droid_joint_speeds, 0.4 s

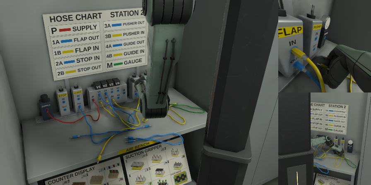R joints 65 14 70 -33 -53 81, 279 -591 -2, 25 -24 -94, -59 -80 5, 3, tips 22 40 128, 24 72 131, 8 52 90, -13 48 79. Torso joints 761. Base. Camera -57 642 733, 28 -84 -46, -95 -32 0

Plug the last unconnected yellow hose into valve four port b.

[0.00, 0.00, 0.00, 0.00, 0.00, 0.00, 1.00, 0.003, 0.008, -0.004, 0.003, -0.014, -0.005, 0.000, 0.000, -0.003, 0.000, 0.000, 0.000, 0.000, 0.000, 0.000, 0.000]
